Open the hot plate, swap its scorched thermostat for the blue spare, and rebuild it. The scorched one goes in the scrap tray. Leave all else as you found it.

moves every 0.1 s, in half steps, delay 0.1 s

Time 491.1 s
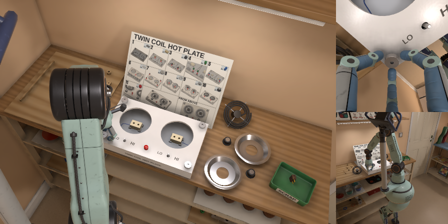C553 R450738401500600500499500400037t500474647i523513647m477513647e462610344

R500498500500508500500i489494500
R500500500500514500500t500509500i492496500m508495500
R500500500500524500500t500503497i495497496m505497496
R500502500500558500500t500509494i487493491m512492492
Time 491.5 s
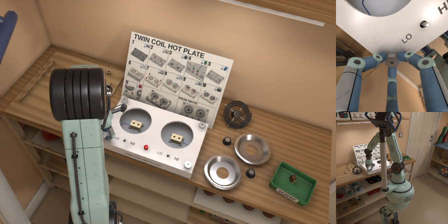C553 R450738401500600500493500400024t500481648i517510648m483510648e462610344

R500502500500596500500t500515491i480489487m519488487
R500498500500612500500m518489489
R500498500500614500500t500514493i482490489
R500498500498618501500
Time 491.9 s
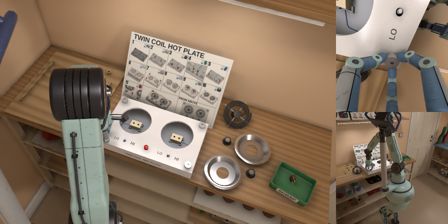C553 R450738401500600500436501423022t500481646i517509646m484510646e462610344

R500498500500616503500
R500498500501614502500
R500498500500614500500
R500498500500616500500
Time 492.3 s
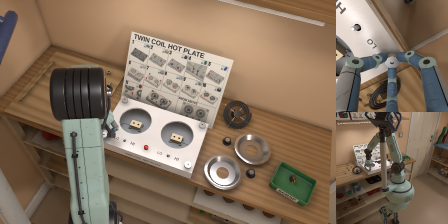C553 R450738401500600500400500500022t500481646i517509646m484510646e462610344

R500498500500616500500
R500498500501616502500
R500498500501616502500
R500498500500616503500
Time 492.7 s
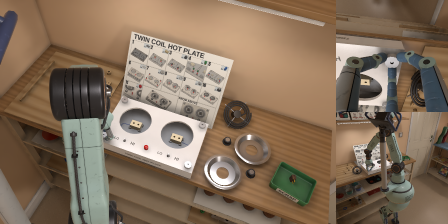C553 R450738401501600500436500577022t500481646i517509646m484510646e462610344

R500498500500614503500
R500498500500616500500
R500498500500616500500m516488489
R500498500501616502500
